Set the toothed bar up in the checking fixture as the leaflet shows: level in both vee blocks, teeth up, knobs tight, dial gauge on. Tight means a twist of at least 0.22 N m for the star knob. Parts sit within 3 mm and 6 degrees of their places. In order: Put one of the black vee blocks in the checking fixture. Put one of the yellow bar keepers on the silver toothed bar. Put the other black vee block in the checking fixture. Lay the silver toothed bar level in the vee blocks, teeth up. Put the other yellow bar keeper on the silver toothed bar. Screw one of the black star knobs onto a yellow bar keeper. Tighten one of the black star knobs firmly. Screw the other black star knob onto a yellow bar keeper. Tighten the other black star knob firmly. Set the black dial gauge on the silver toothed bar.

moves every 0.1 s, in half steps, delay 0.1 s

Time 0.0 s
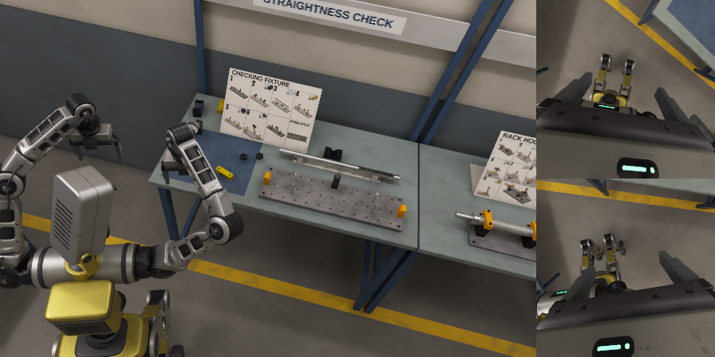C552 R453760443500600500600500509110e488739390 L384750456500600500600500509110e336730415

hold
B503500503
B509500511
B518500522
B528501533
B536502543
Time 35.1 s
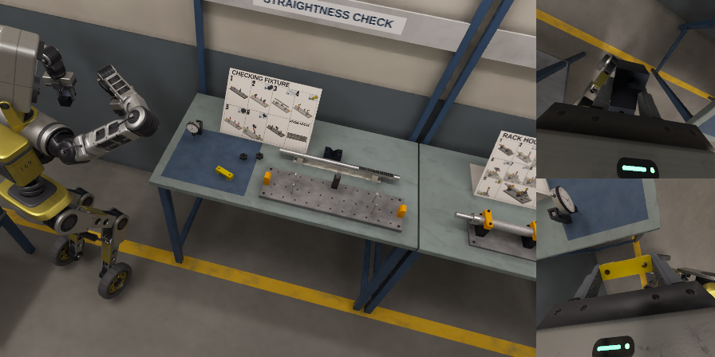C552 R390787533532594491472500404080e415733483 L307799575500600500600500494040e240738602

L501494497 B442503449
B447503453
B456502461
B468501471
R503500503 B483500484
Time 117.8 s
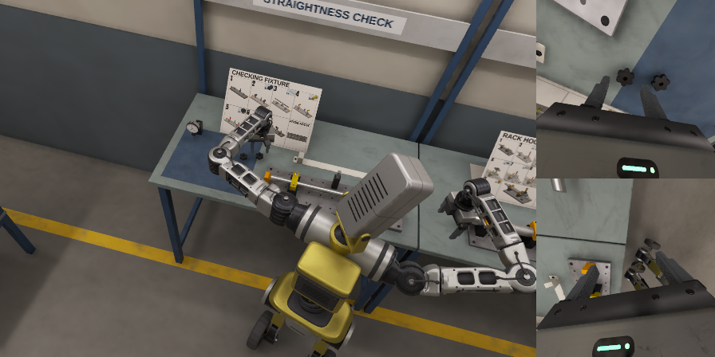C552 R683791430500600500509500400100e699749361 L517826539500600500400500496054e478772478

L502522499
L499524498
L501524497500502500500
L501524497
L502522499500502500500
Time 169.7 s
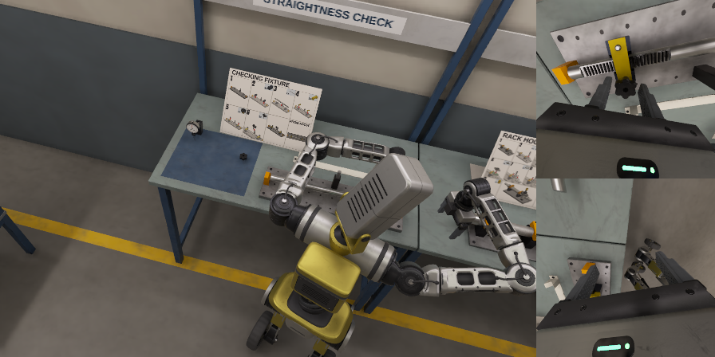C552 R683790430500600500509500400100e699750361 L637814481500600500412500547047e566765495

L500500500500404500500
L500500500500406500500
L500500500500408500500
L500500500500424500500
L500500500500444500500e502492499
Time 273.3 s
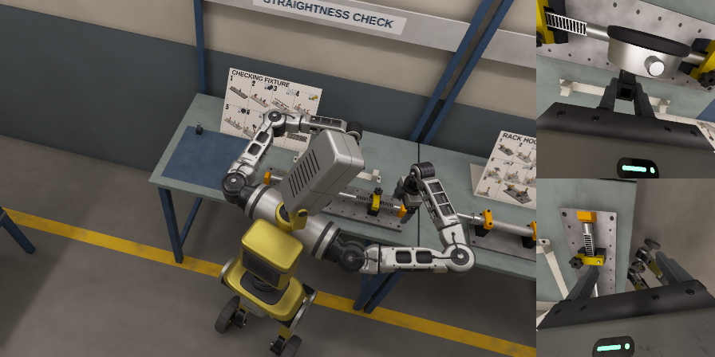C552 R642791445500600500506500400100e656749375 L597803499500600500403500525027e527755512

L500502500
hold
hold
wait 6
L500504500
L499508498
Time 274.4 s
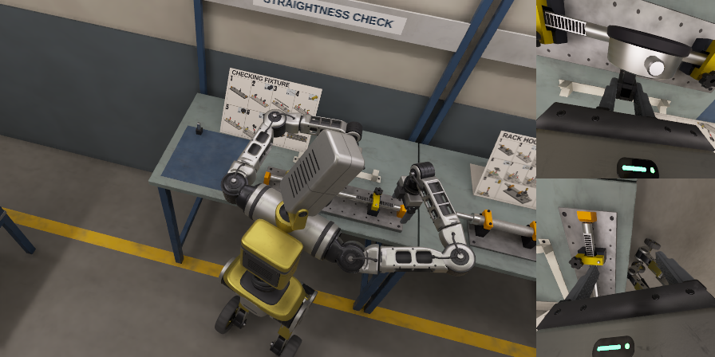C552 R642791445500600500506500400100e656749375 L597804499500600500403500525027e527755512

L499510498
L500512500
L500512500
L500512500
L500512500
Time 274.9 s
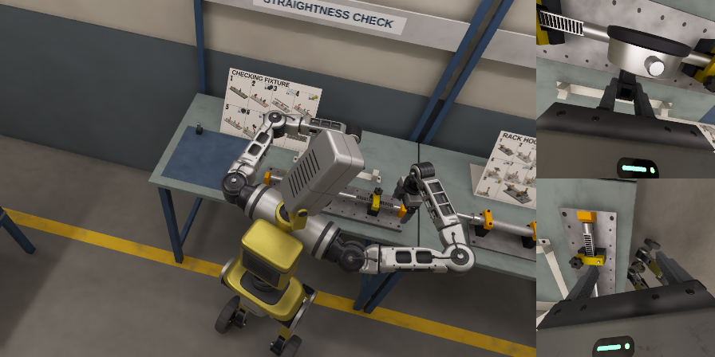C552 R642791445500600500506500400100e656749375 L597807499500600500403500525027e527757512

L500512500
L500510500
L500508500
L500506500
L500506500
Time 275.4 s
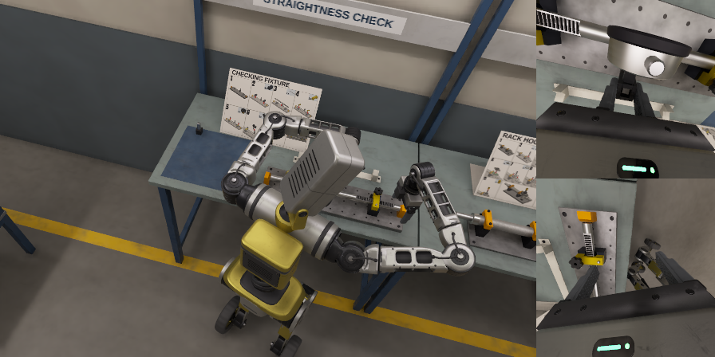C552 R642791445500600500506500400100e656749375 L597810499500600500403500525027e527758513

hold
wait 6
L500504500500500500532
hold
hold
hold
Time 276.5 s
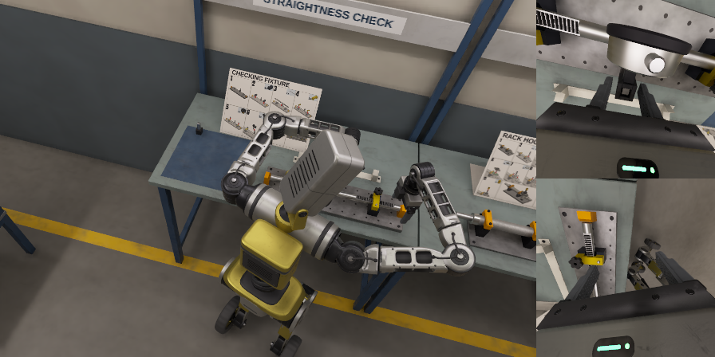C552 R642791445500600500506500400100e656749375 L597811499500600500403500525059e526759513

hold
hold
L498486501500500500540
L498472501500500500540
L500454500500500500536
L501440502
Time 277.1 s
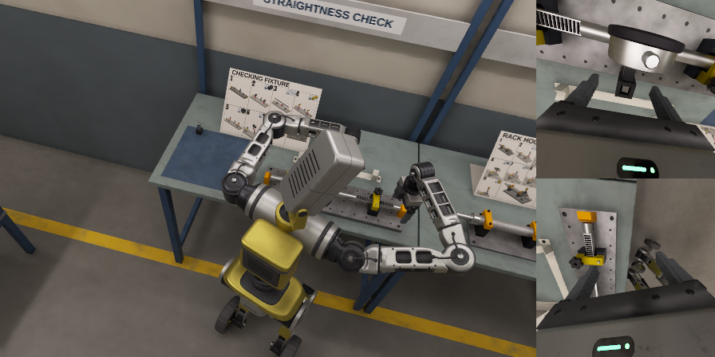C552 R642791445500600500506500400100e656749375 L597807499500600500403500525110e526756512

L501432502
L501426502
L501424504
L499426503
L487438500500502500500
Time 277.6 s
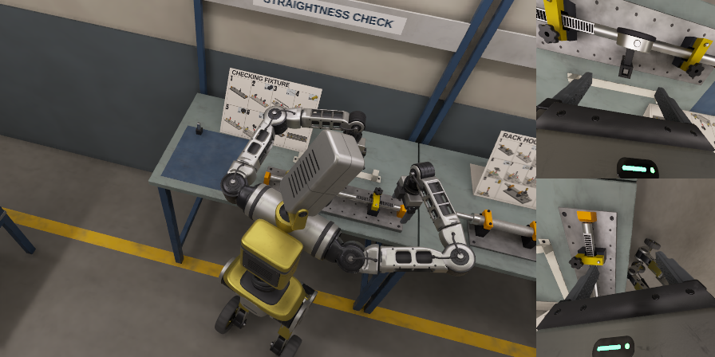C552 R642791445500600500506500400100e656749375 L597787500500600500403500525110e527747509

L474452498500504500500e475462495
L455472497501506502500e455464503
L439488494500508500500
L428498491500510500500
L426502491500510500500
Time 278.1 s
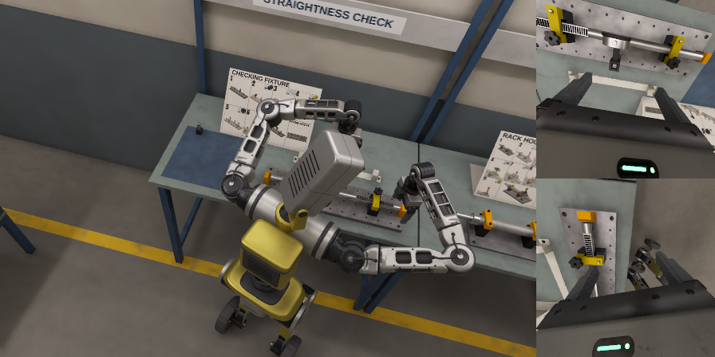C552 R642791445500600500506500400100e656749375 L586778499500600500405500530110e515740512

L426502491500508500500
L426502490499508503500
L424502490499510503500
L424502490500510500500
L424502490500510500500
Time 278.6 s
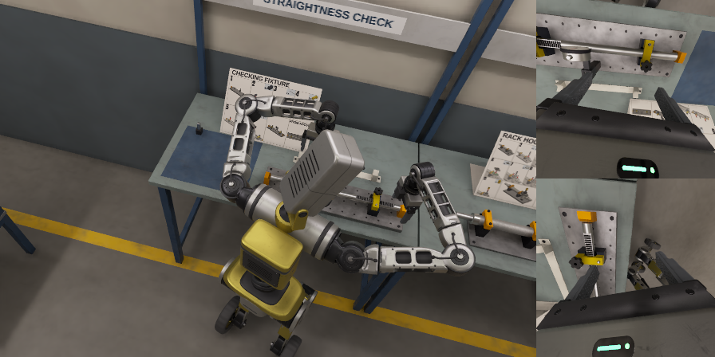C552 R642791445500600500506500400100e656749375 L565779496500600500408500539110e496742516

L426502490501510502500
L426502490499510503500
L426500490498508501500
L424500490500508500500
L426500491501510502500
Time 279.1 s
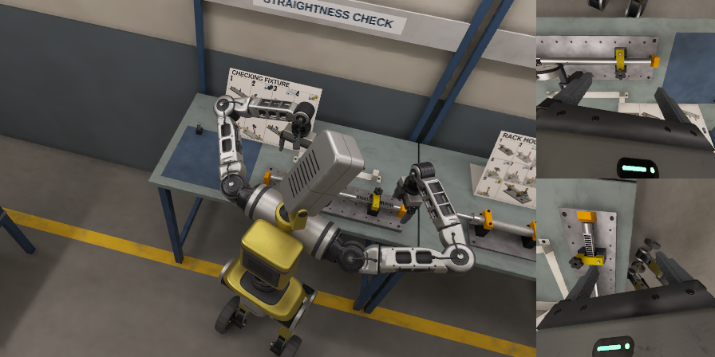C552 R642791445500600500506500400100e656749375 L544779493501600500412501547110e476746516

L426502491499510503500
L426502490499510503500
L430500490500508500500
L437500492500508500500
L452500494
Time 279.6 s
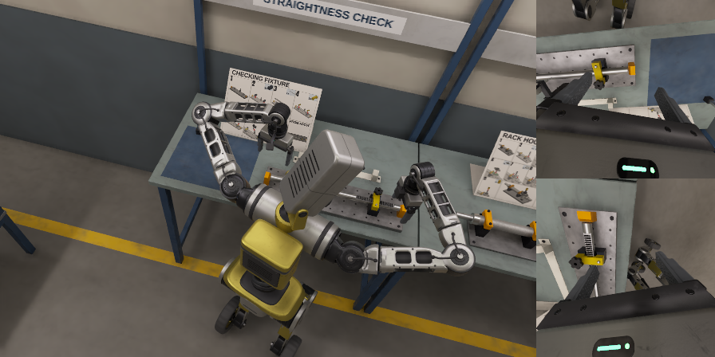C552 R642791445500600500506500400100e656749375 L524779491501600500416500555110e458752511

L467500495499504503500
L485500498
hold
hold
L500500500500500500500
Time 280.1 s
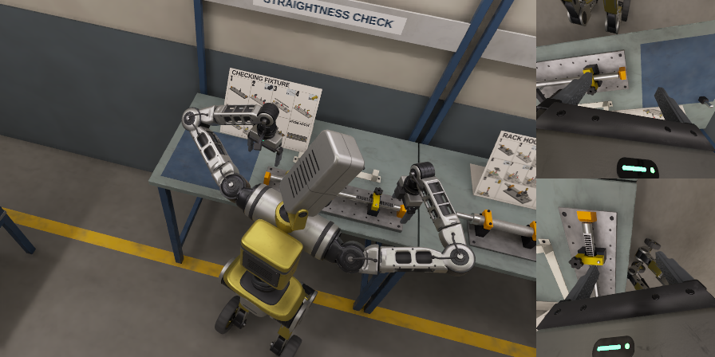C552 R642791445500600500506500400100e656749375 L518779490500600500418500557110e455754509

hold
hold
hold
hold
hold
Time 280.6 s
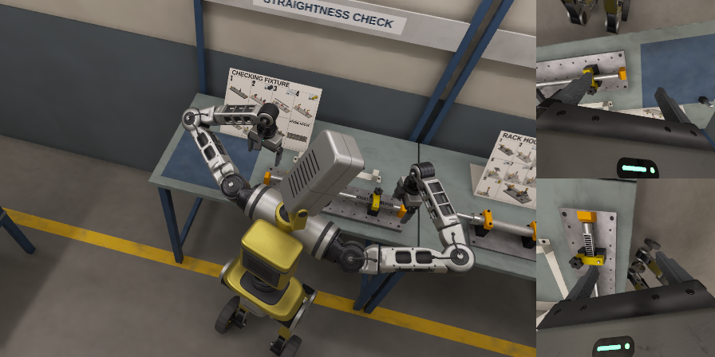C552 R642791445500600500506500400100e656749375 L518779490500600500418500557110e454754509

hold
hold
hold
hold
hold
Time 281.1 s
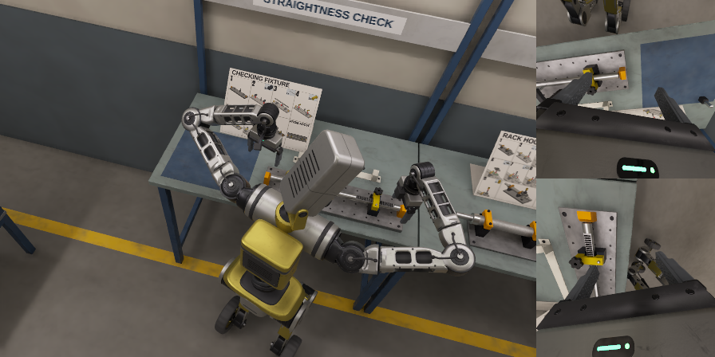C552 R642791445500600500506500400100e656749375 L518779490500600500418500557110e454754509

done
